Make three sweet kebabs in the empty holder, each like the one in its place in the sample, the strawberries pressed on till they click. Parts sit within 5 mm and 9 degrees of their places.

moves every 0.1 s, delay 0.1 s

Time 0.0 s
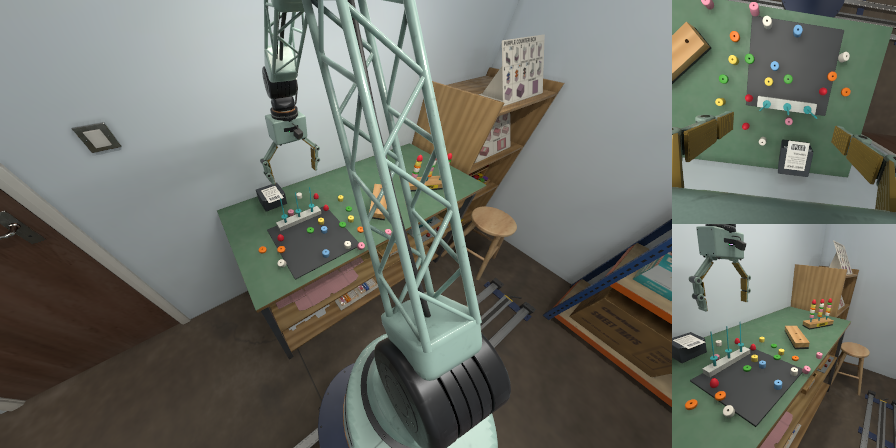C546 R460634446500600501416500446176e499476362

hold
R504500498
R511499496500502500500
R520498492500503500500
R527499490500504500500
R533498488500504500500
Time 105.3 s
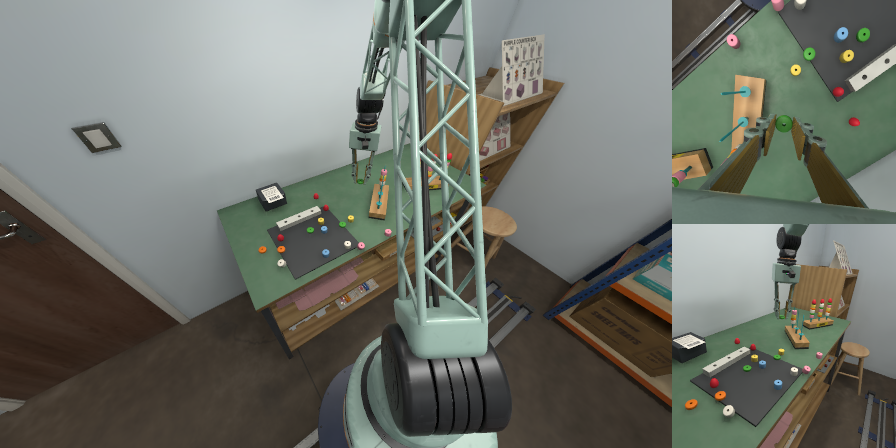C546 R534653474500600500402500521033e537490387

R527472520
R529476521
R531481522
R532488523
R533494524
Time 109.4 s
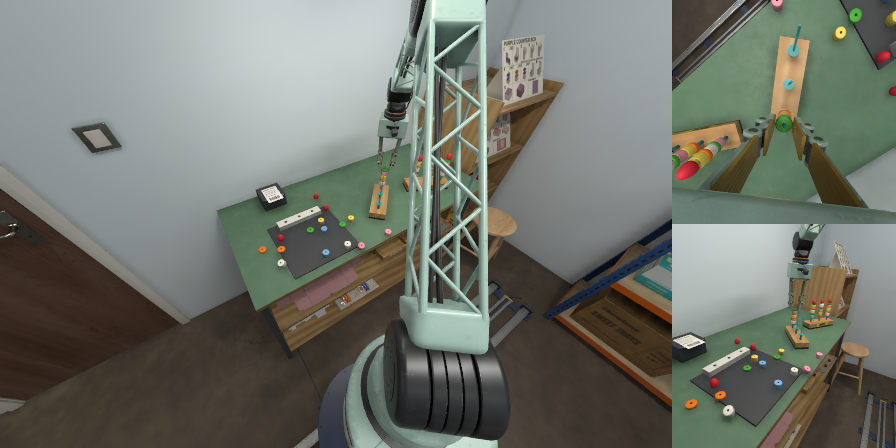C546 R564653495500600500402500521041e555503397

hold
hold
hold
hold
hold
hold
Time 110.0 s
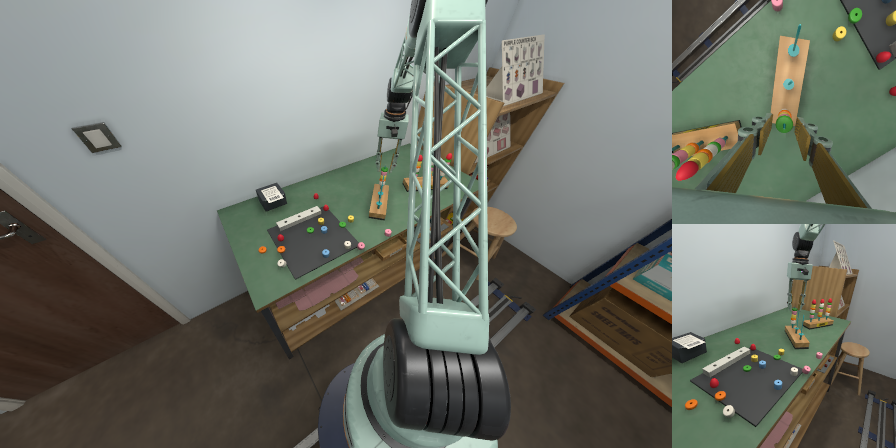C546 R564653495500600500402500521046e555503397

R500497500
R500492500
R500486500
R500481500
R498474499
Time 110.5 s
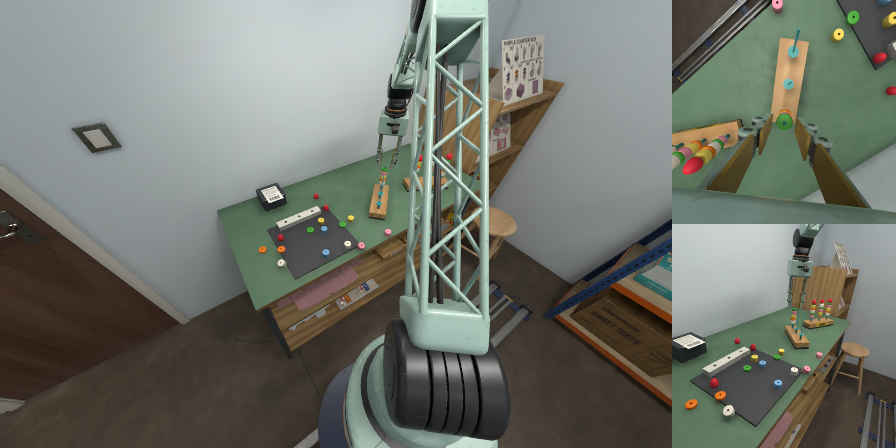C546 R564649495500600501402500521046e555501396

R494469499
R481472499
R466481498
R455492498
R453499498
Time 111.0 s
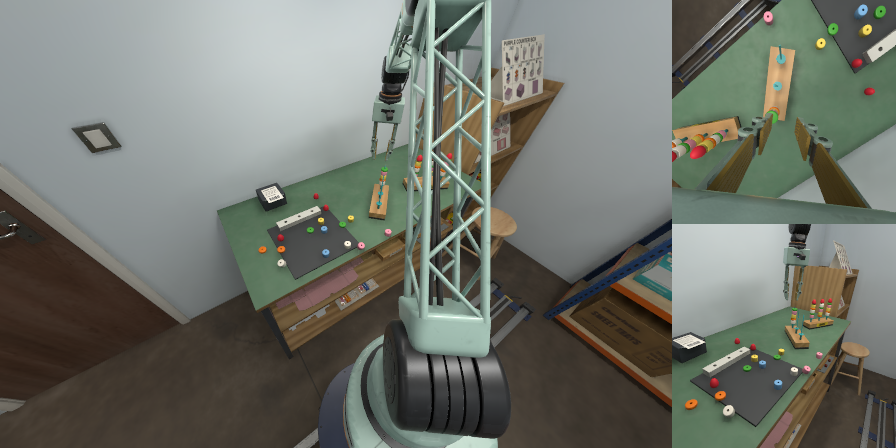C546 R554635495500600501402500522046e550495391

R454507497
R454512495
R454516495
R455519496
R457521496
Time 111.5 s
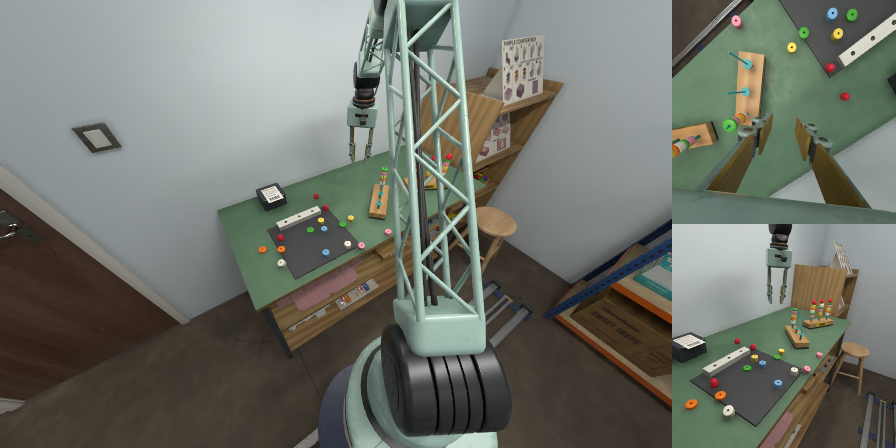C546 R529641493501600500402501522046e536495391

R458521497
R458521498
R457522497
R456522496
R456522496
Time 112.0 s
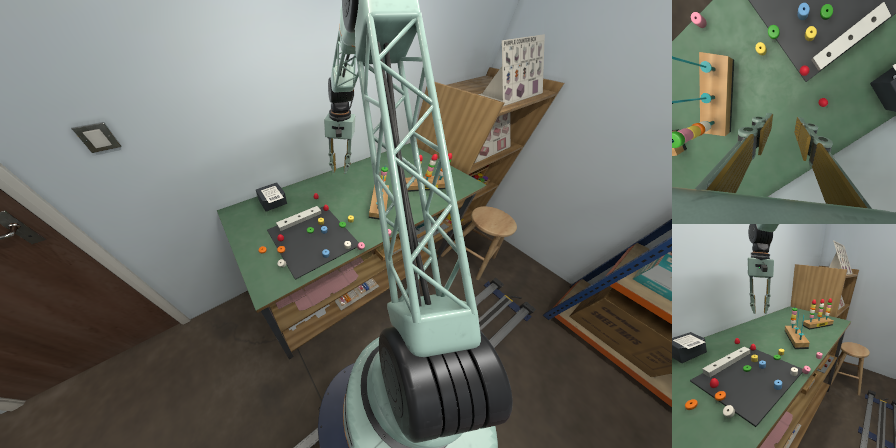C546 R505653491501600500402501522046e522501395

R457522497
R458521497
R460525497
R464531497
R473537498
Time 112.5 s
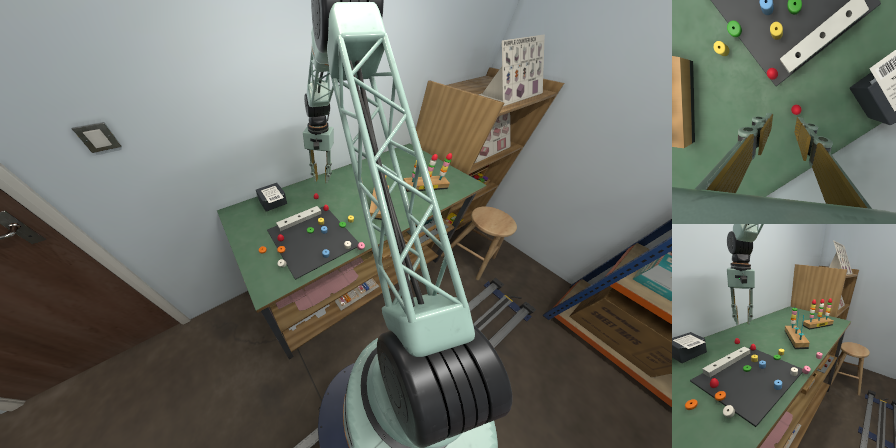C546 R483666489501600500402501521046e508509398

R484541499
R492538499
R497531499
R500522499
R501515499
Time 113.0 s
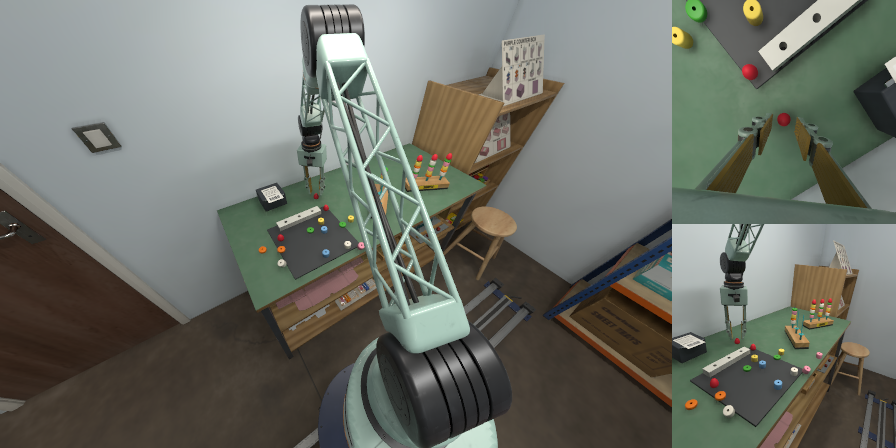C546 R476685488501600500402501521046e501521404

R501508499
hold
R500500500
hold
R500501500
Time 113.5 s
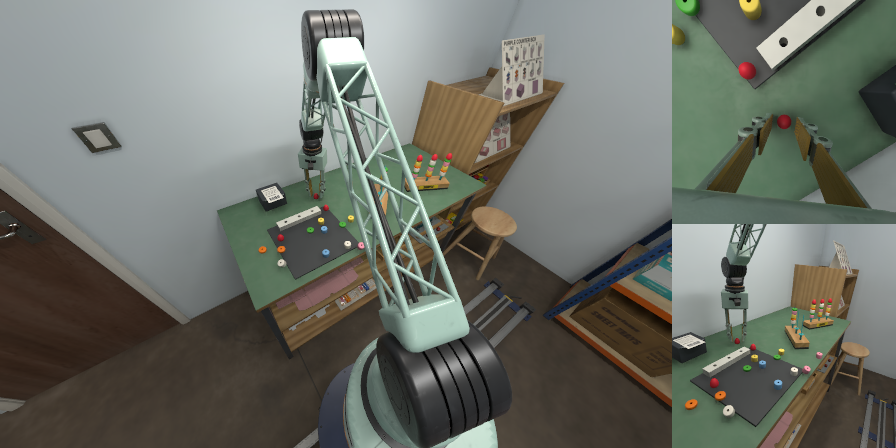C546 R476688488500600500402500521046e501523405

R500504500
R500507500
R500508500
R500506500
R500504500
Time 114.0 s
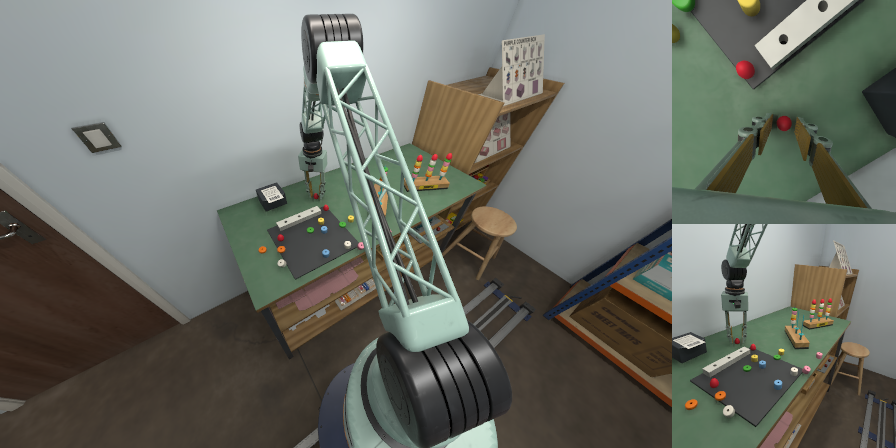C546 R476691488500600500402500521046e501524406

R500503500
hold
R500500500500500500470
hold
hold
hold
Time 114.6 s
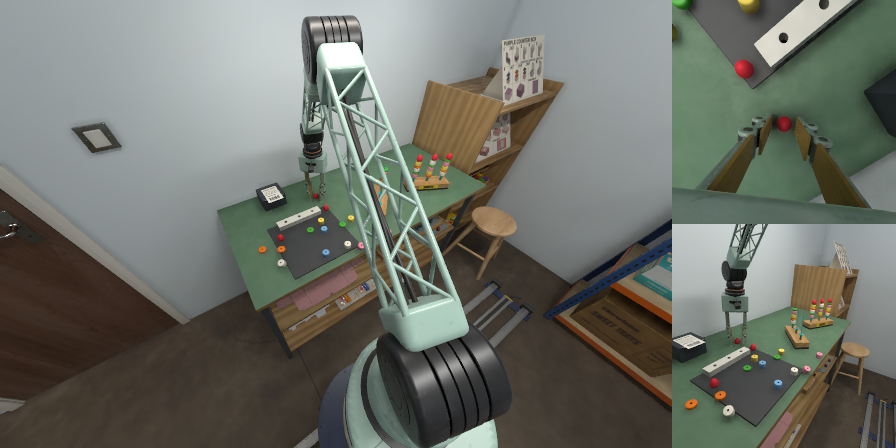C546 R476691488500600500402500521045e501525406

hold
hold
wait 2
R500498500
R500495500
R500491500
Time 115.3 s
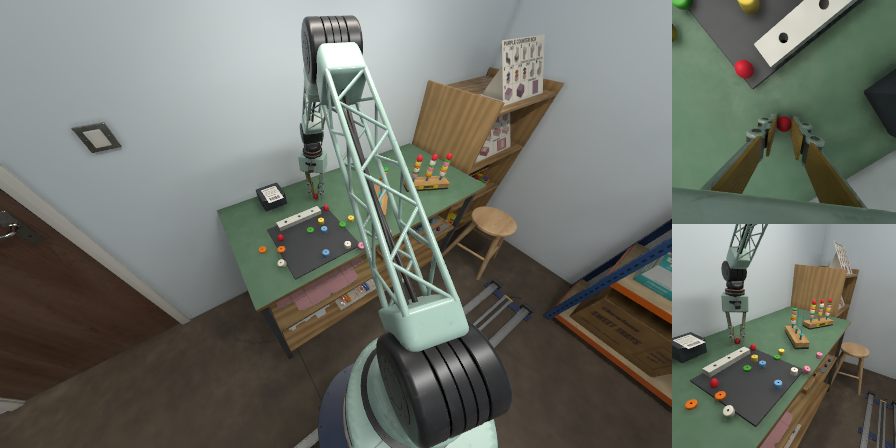C546 R476691488500600500402500521027e501525406

R500488500
R500485500
R500482500
R501475500
R504467501
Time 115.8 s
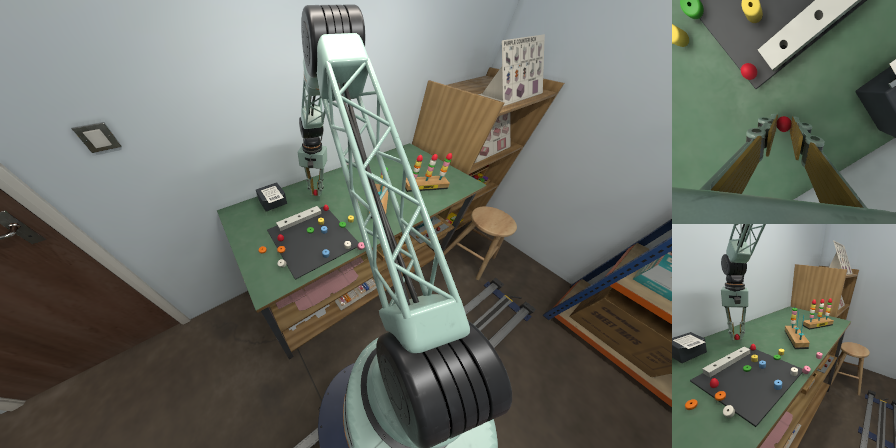C546 R476684488500600501402500521027e501520404

R513462502
R523464504
R532470504
R539476505
R542480504
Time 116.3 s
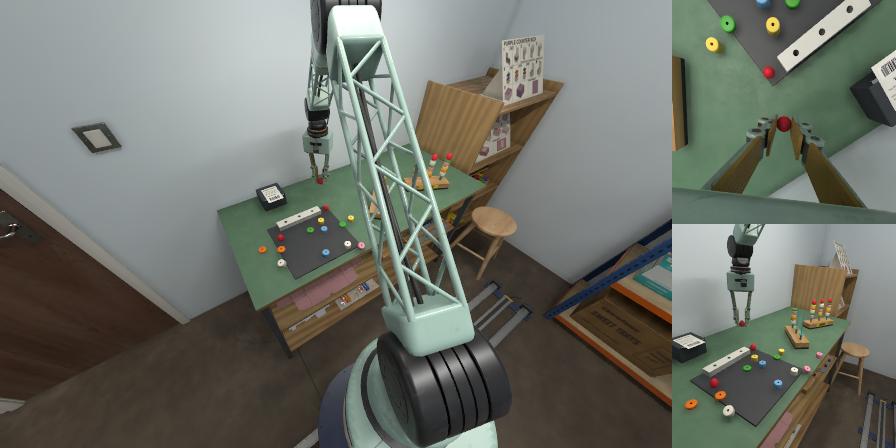C546 R485666489500600501402500521027e509509398

R543480503
R543479502
R542480503
R542480503
R541479503
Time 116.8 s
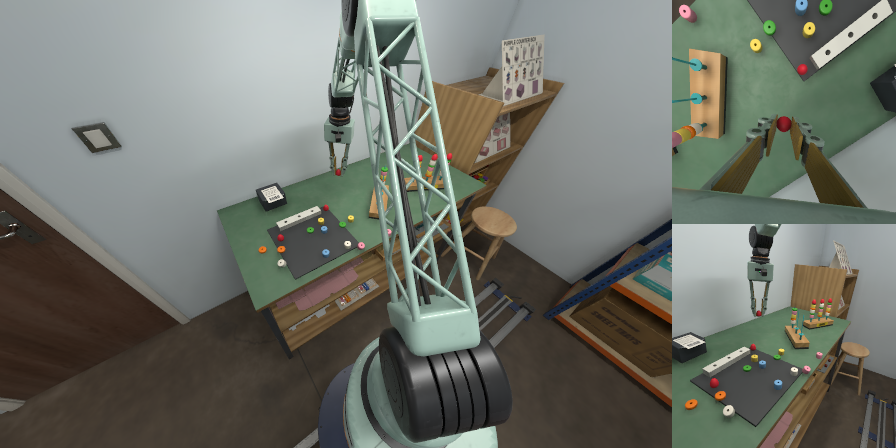C546 R508655491499600501402499521027e523502395

R541480504
R543481504
R544482504
R544483503
R545486503
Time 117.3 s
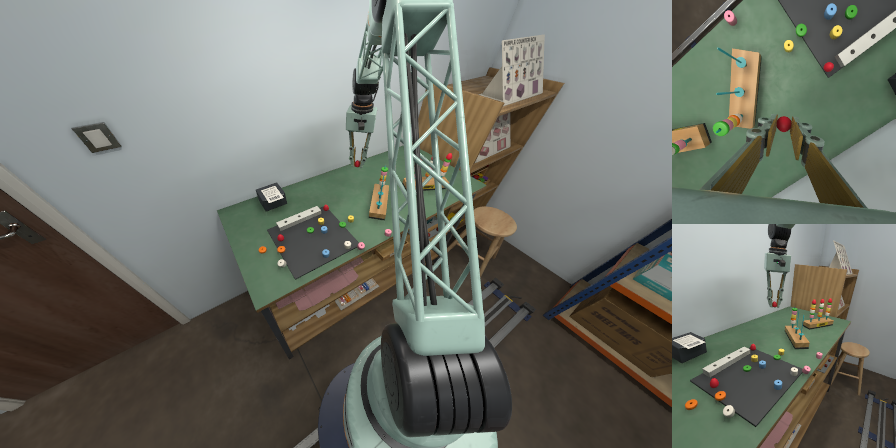C546 R531644493499600501402499521027e537497393

R545489504
R544493504
R542498503
R536504503
R529509503
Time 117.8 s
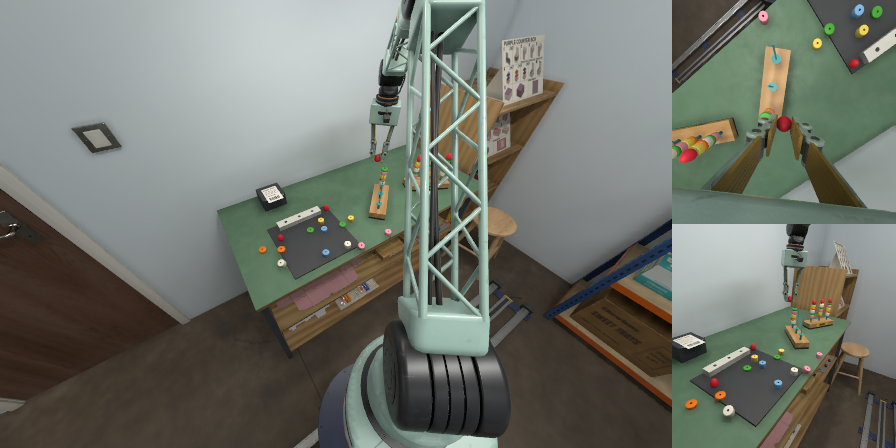C546 R555639495499600500402499521027e550496392

R518512502
R508512501
R501507500
hold
hold
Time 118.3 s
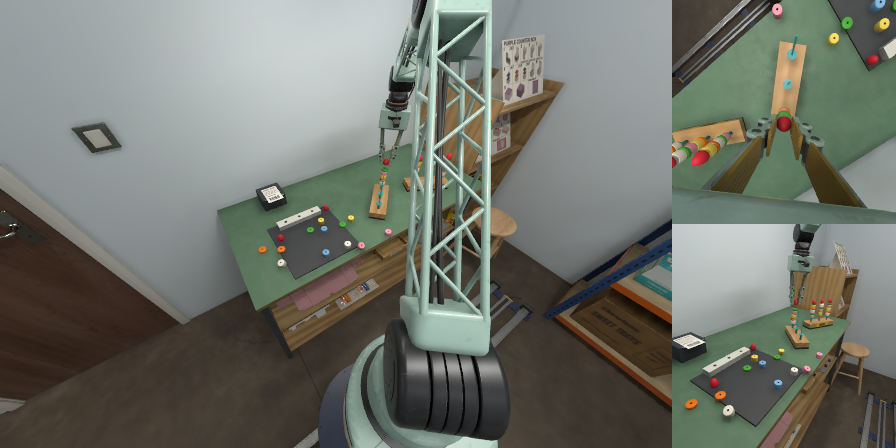C546 R564644496500600500402500521027e555500395

hold
hold
R500501500
R500503500
R500504500
R500503500
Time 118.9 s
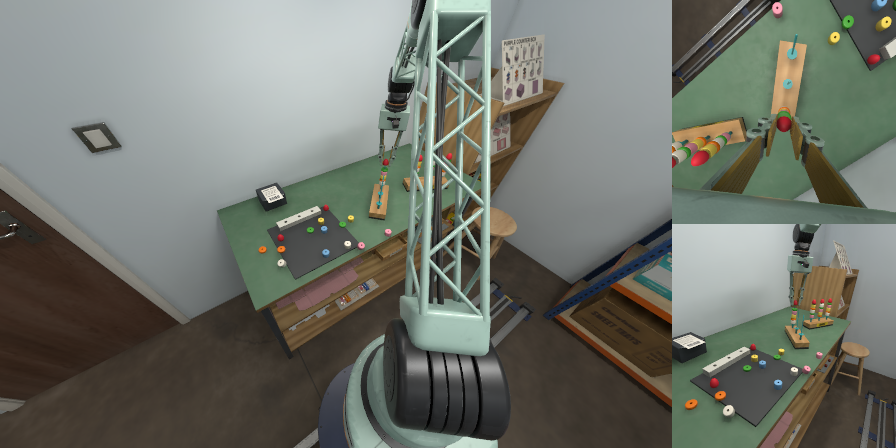C546 R564645496500600500402500521027e554500395

R500503500
R500503500
R500503500
R500502500
R500503500
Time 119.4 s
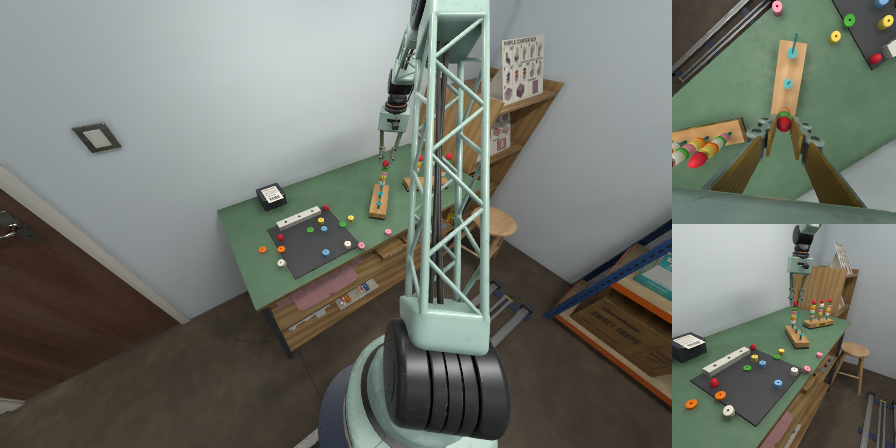C546 R564646496500600500402500521027e554500395

R500503500
R500502500
R499501500
R500502500
R500502500
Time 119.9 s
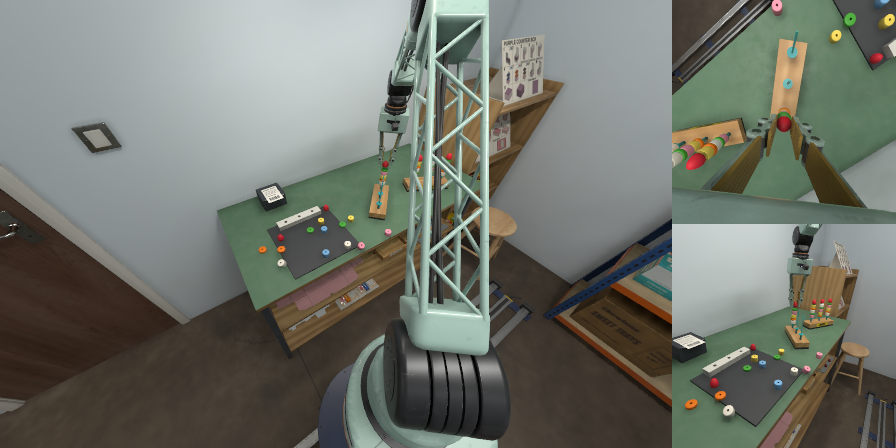C546 R564647496500600500402500521027e554501396

R500502500
R500501500
R500502500
hold
R500502500
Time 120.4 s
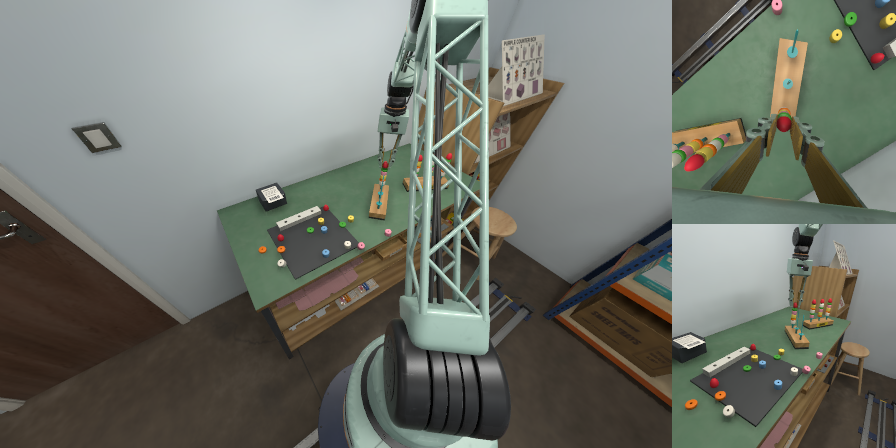C546 R564648496500600500402500521027e554501396

hold
R501502500
R501502500
R500502500
hold
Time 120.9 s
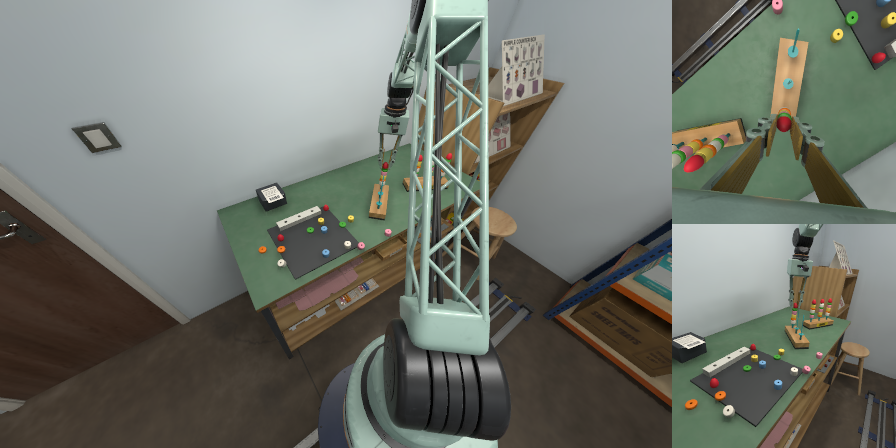C546 R564649496500600500402500521027e554502396

R500500500
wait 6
R499499500
hold
R500498500
R500498500
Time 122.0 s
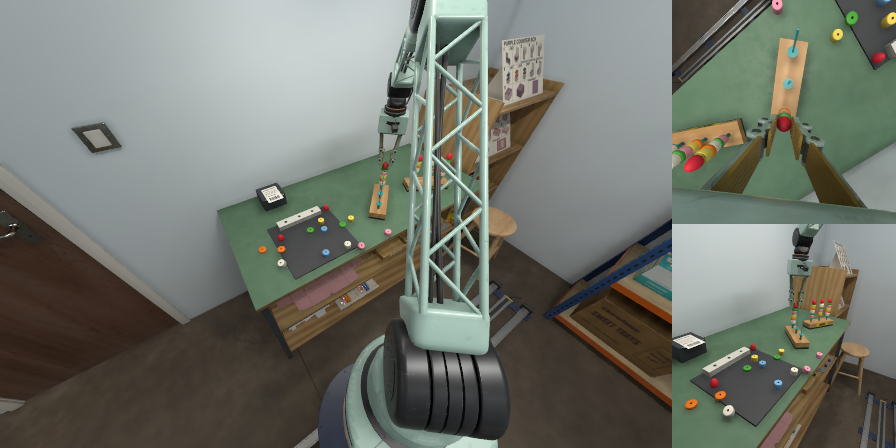C546 R564649496501600500402501521027e554501396

R500498500
R500498500
hold
hold
hold
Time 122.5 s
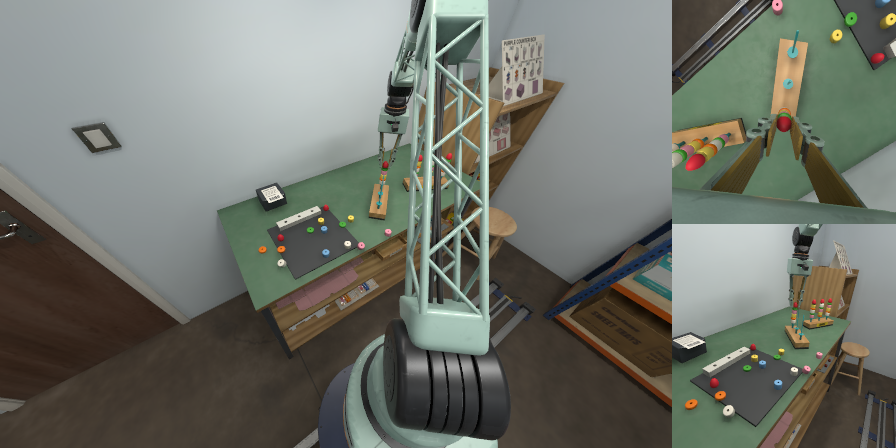C546 R564648496501600500402500521027e554501396

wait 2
R500501500
R500503500
R500503500
R500503500
hold
R500501500500500500519
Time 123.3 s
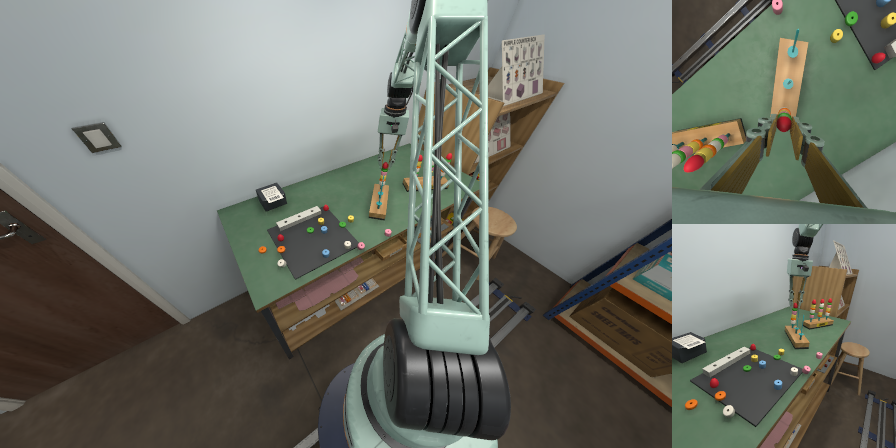C546 R564649496500600500402500521027e554502396

hold
hold
hold
hold
hold
R500496500
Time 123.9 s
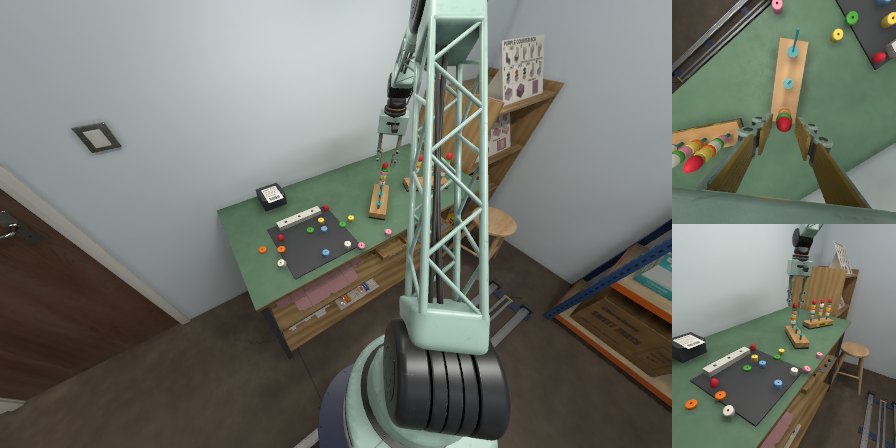C546 R564649496500600500402500521046e554502396

R500492500
R500487500
R499482500
R498473500
R496466498
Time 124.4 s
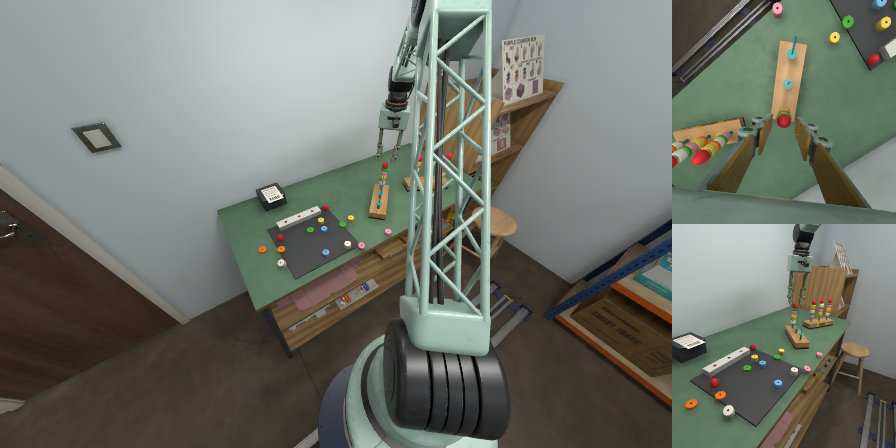C546 R564642496500600500402500521046e554499394

R487466490
R477473481
R468484473
R464495470
R462503469
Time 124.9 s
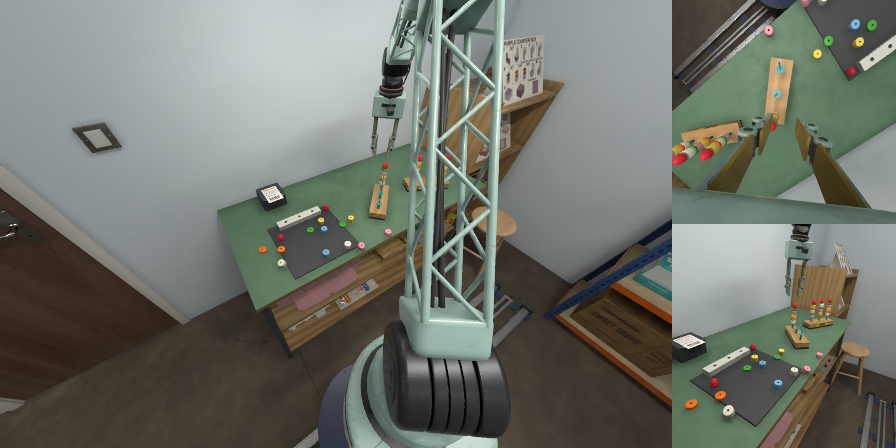C546 R553629487501600501402500522046e549487384

R463505469
R463508470
R463512471
R463513471
R463513470
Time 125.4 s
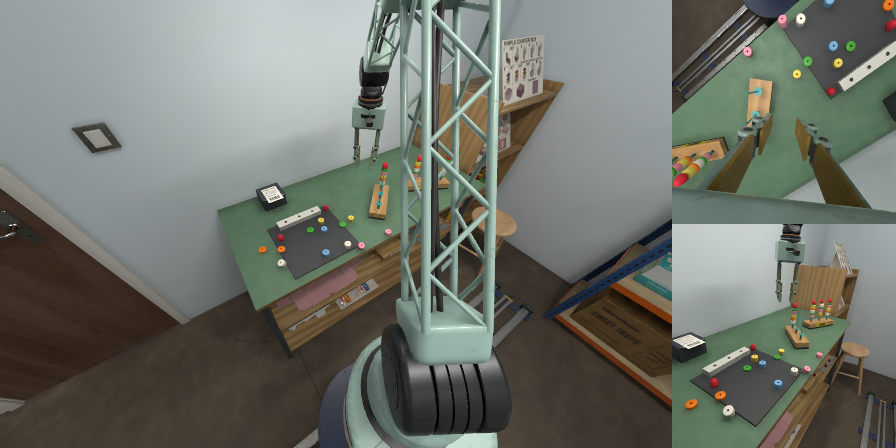C546 R533633470501600501402501522046e538479375

R464513470
R465513471
R465512470
R465512469
R464513469
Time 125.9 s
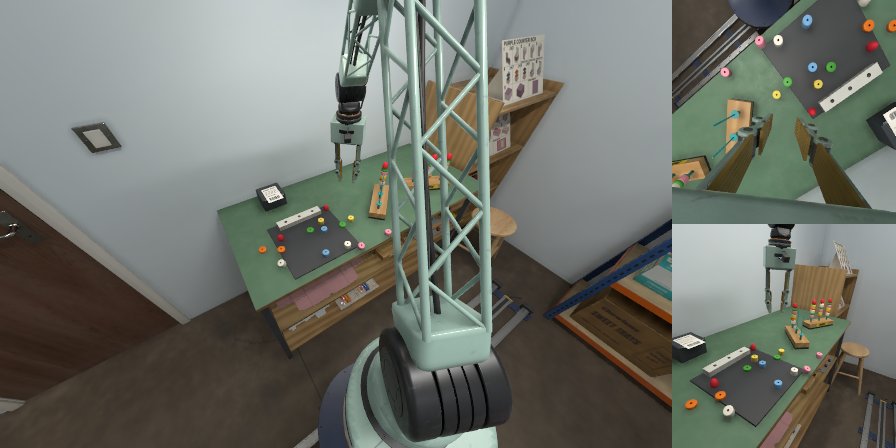C546 R513640454501600501402501522046e527475369

R463512470
R464512470
R466512470
R464513471
R462513471
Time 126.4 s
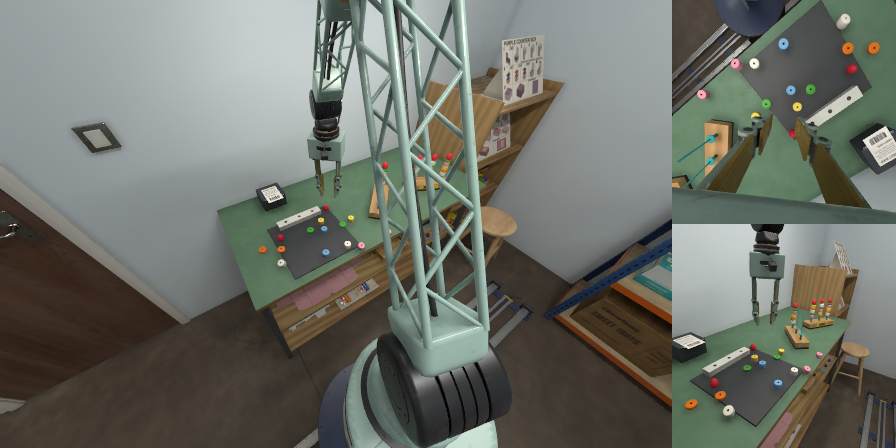C546 R494647437502600501402501522046e516473364

R462513470
R463513470
R463513470
R463513470
R463513469
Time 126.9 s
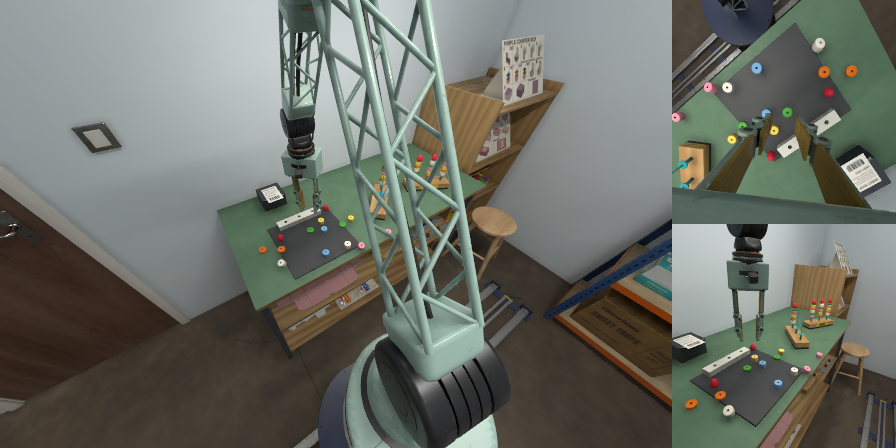C546 R474654421502600501402501522046e502473359

R464513469
R463513470
R463514471
R464518472
R468523475
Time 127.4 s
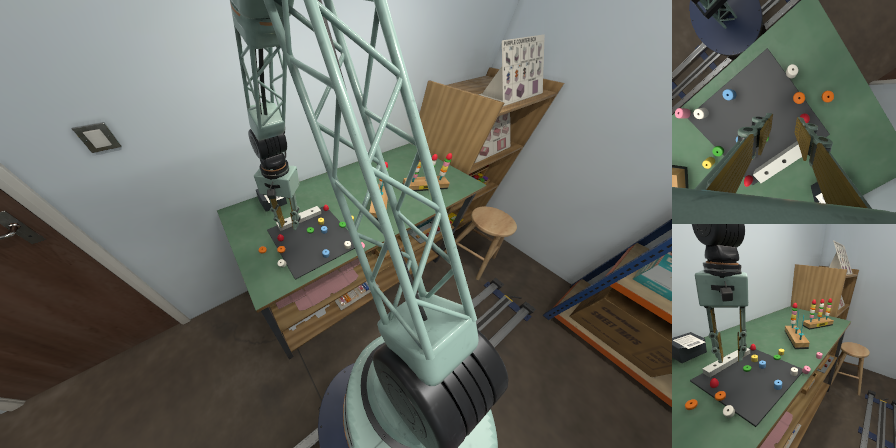C546 R454662404502600501402502522046e487475354

R476532481
R485538489
R493538495
R498533499
R500524500
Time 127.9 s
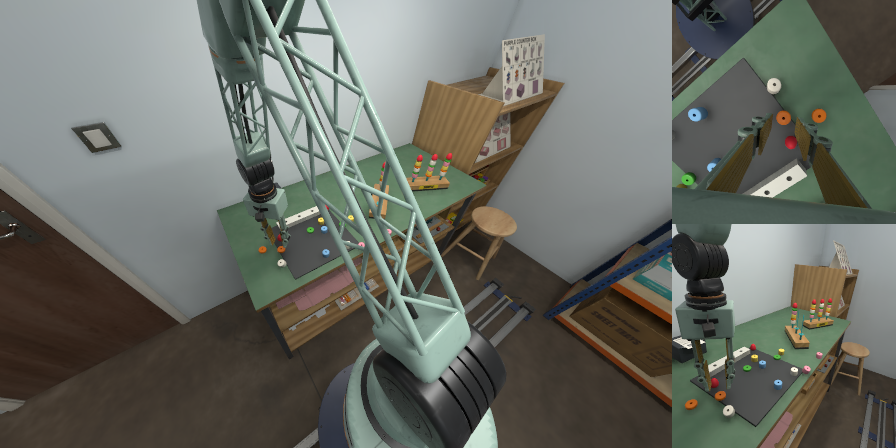C546 R444680397502600500402502521046e472486359

R501517500
R501508499
hold
hold
hold
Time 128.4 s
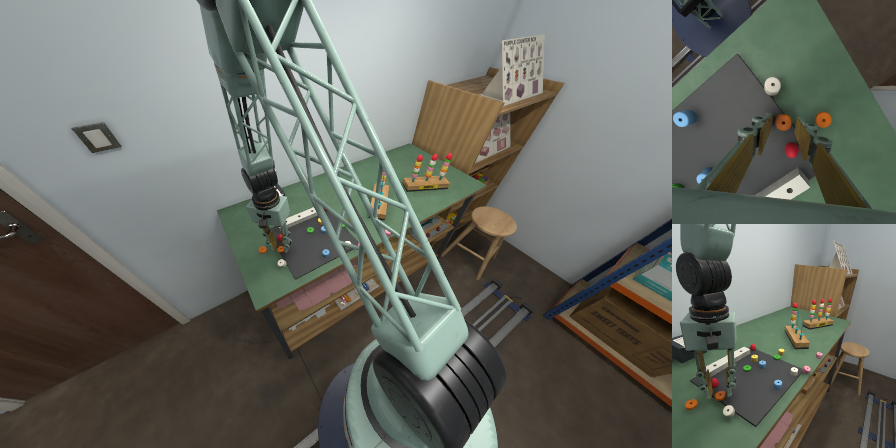C546 R445686397501600500402501521046e470491364

R500503501
R501506502
R501507502
R501506501
R500505500
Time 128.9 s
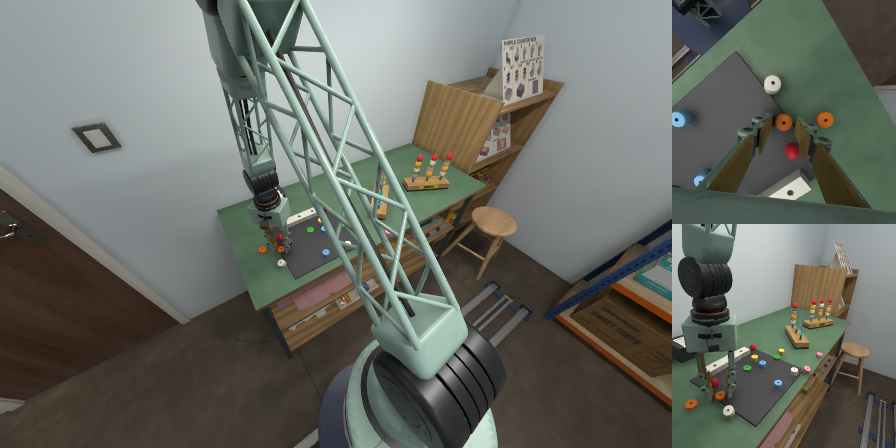C546 R445688397501600500402500521046e469493365

hold
R500501499
R500500499500500500480
hold
hold
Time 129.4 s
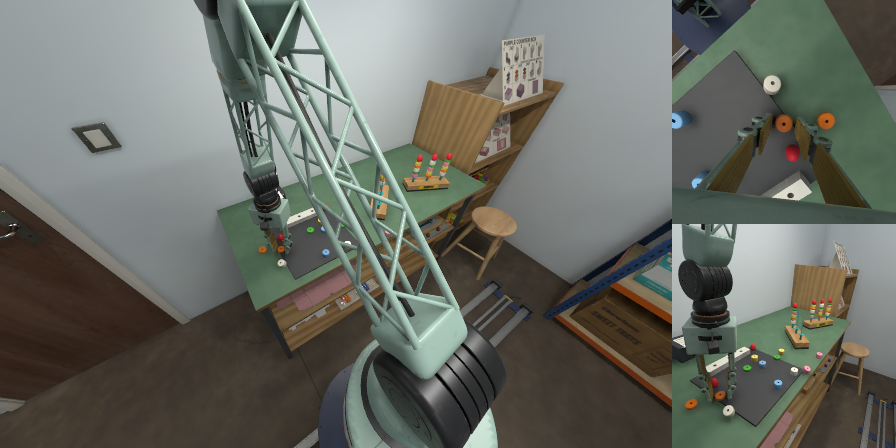C546 R445689397500600500402500521046e469494365

hold
hold
hold
hold
R500500500500500500504
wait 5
R501498500
R501495501
R500490500
